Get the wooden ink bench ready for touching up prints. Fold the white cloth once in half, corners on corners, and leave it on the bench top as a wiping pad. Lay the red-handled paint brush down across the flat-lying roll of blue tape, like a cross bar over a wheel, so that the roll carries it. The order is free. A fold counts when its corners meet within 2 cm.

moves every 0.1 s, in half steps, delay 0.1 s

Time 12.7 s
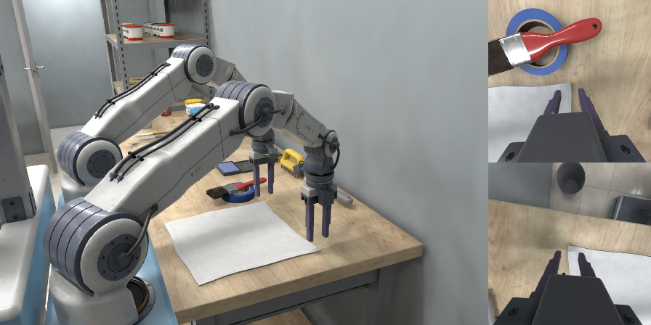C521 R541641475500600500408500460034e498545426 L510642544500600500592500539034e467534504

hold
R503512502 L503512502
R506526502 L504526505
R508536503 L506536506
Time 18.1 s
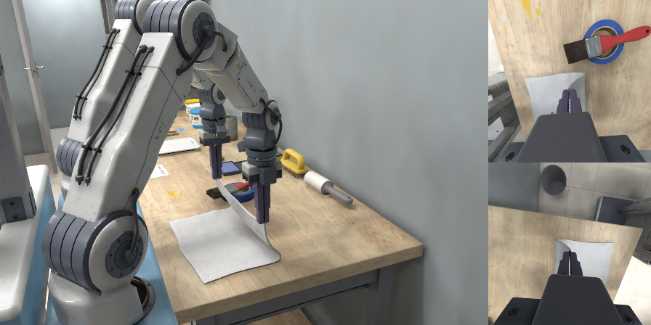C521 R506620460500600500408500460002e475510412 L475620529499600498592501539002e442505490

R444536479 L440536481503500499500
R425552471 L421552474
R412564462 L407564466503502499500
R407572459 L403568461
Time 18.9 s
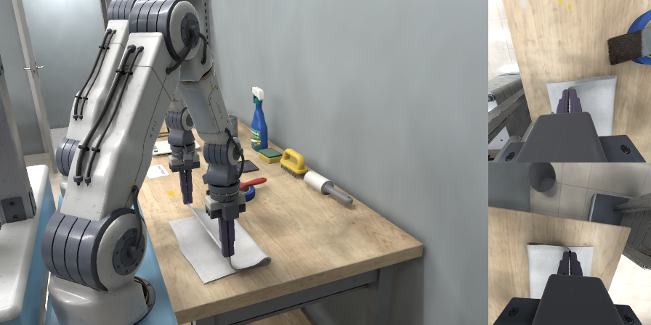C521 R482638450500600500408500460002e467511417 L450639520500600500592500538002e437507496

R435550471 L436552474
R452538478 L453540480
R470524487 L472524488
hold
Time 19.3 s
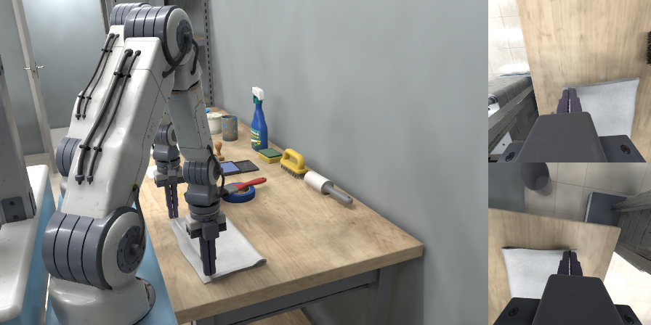C521 R474645446500600500408500460002e465513420 L442645517500600500592500538002e436510501

hold
L498502499
hold
hold
R501500498500500500526 L500500500501500498525
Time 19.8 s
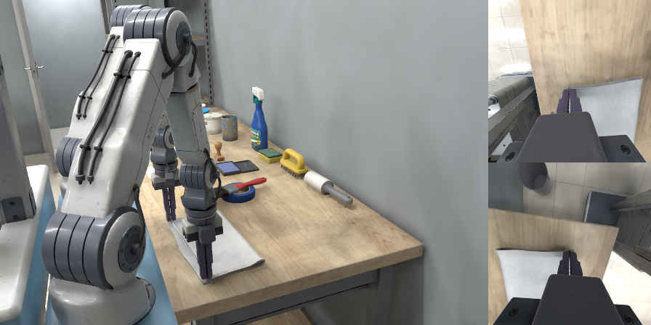C521 R472646446500600500408500460002e464513421 L441646516500600500592500538002e435511503

hold
hold
L500500500500500500500
R500496500 L500496500
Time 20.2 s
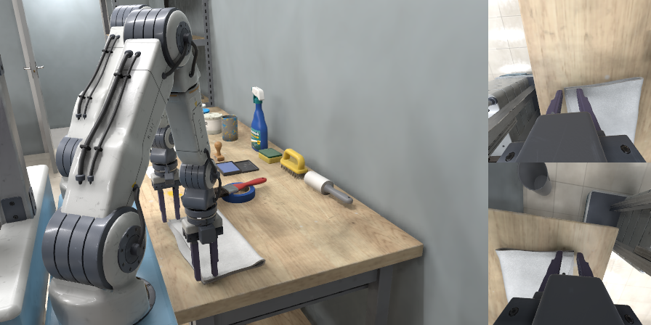C521 R473646445500600500408500460028e464513421 L441646516500600500592500538027e435511503

R500476500 L498476499
R500450500 L498452499
R500418500 L498420499
R500394500 L499396502
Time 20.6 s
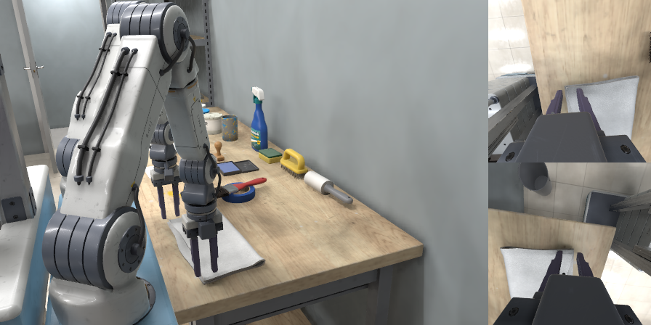C521 R473642446500600500408500460028e464512419 L441642516500600500592500538027e434509500

R500382500 L499384502
R500384500 L499386502
R500406500 L500410500
R498434499 L500436500
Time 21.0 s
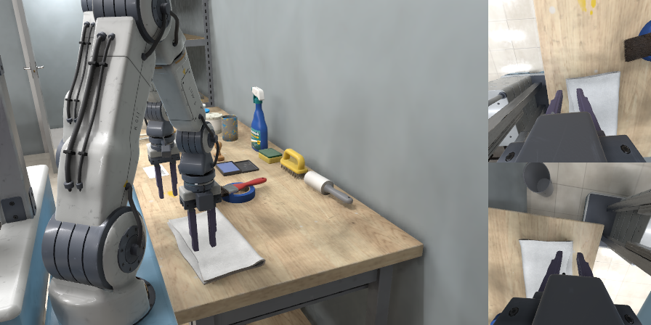C521 R473624446500600500408500460028e459502406 L441625516500600500592500538027e427499485

R500462500 L500462500
R500482500
hold
hold
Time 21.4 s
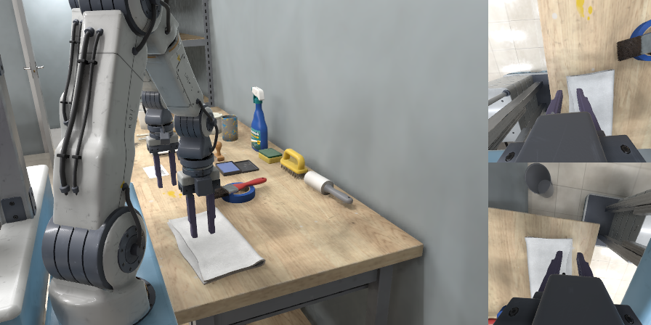C521 R473618446500600500408500460028e457499400 L441619517500600500592500538027e424496477

L500500500
hold
hold
hold
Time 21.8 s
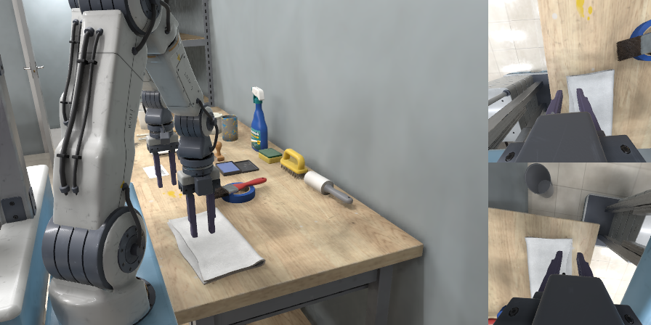C521 R473618446500600500408500460028e457499400 L441619517500600500592500538027e424496477

hold
hold
hold
hold
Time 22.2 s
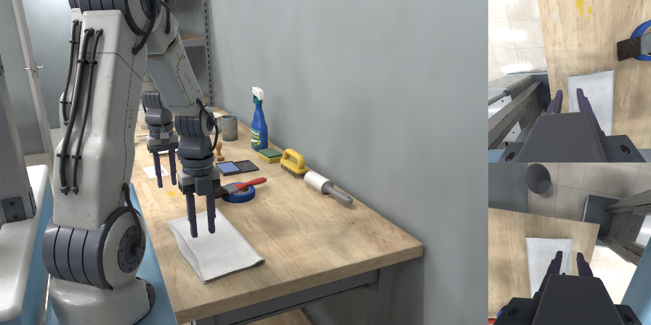C521 R473618446500600500408500460028e457499400 L441619517500600500592500538027e424496477

done
